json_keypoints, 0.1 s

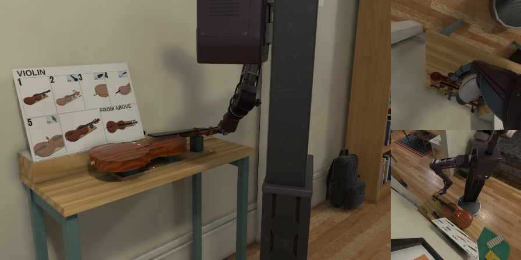R 171 -472 927, 61 -79 -8, 4 13 -99, 28, tips 13 20 104, 20 60 105, 5 61 104, -9 34 52, -18 33 46. Base. Camera -152 895 1248, 30 -92 -24, -95 -31 -1
{"arm": {"points": [96.9, -377.6, 936.9, 169.6, -475.0, 951.3, 171.6, -468.7, 903.6], "thumb": [12.6, 19.7, 103.9], "index": [20.2, 60.1, 105.0], "middle": [5.4, 60.8, 104.4], "ring": [-8.6, 33.8, 51.9], "little": [-18.4, 33.0, 46.5]}, "base": [0.0, 0.0, 0.000]}

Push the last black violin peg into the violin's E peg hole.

{"arm": {"points": [141.5, -364.6, 978.7, 190.2, -476.7, 980.6, 200.1, -463.4, 937.1], "thumb": [12.6, 19.2, 103.9], "index": [20.1, 58.5, 105.2], "middle": [5.4, 58.7, 105.4], "ring": [-8.7, 34.0, 53.0], "little": [-17.4, 33.0, 47.5]}, "base": [0.1, -0.1, 0.000]}
